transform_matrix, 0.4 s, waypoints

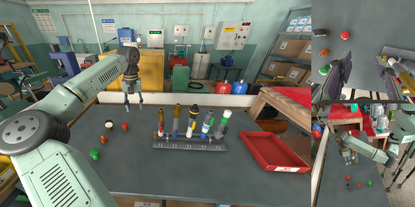R 725 118 192, 1 0 -100, 14 -99 0, 52. Base. Camera 245 1 519, 84 1 -54, 2 -100 0
matrix: 0.990 0.141 0.005 0.725 0.141 -0.990 0.002 0.118 0.005 -0.001 -1.000 0.192; gripper: 0.052
base: 0.000 0.000 0.000

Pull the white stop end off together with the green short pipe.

matrix: 1.000 0.027 -0.004 0.686 0.027 -1.000 -0.006 -0.011 -0.004 0.006 -1.000 0.272; gripper: 0.050
